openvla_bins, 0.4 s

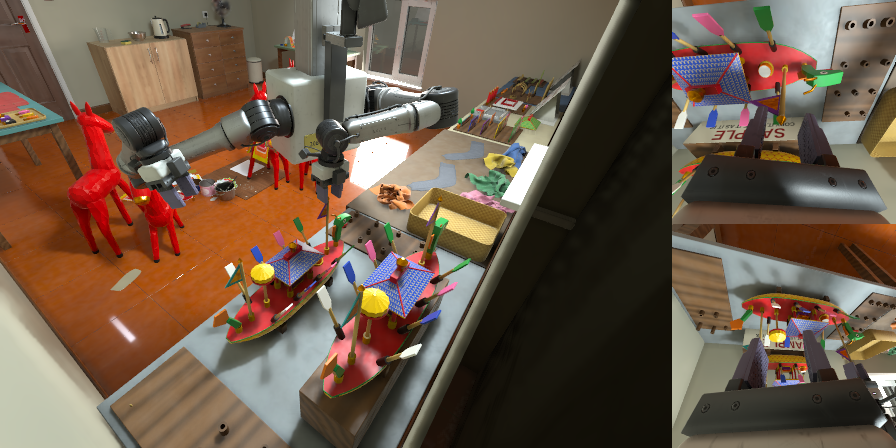R -372 -66 776, 30 79 53, 21 -60 77, 45. L -19 -85 922, -5 79 61, 77 -35 53, 40. Base. Camera 1552, 4 -79 -62

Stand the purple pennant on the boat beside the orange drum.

128 128 128 128 128 128 122 149 87 127 123 156 146 109 128 128 128
